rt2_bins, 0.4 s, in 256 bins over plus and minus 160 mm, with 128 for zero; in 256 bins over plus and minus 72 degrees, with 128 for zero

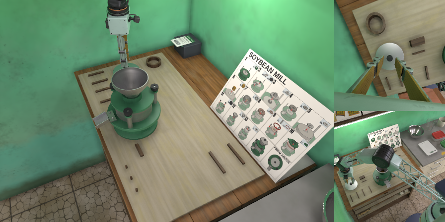R 754 592 93, 0 0 -100, -44 -90 0, 46. Base. Camera 463 -462 835, 31 62 -72, 90 -44 0

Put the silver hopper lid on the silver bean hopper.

0 128 127 107 128 128 128 189 128 128 128
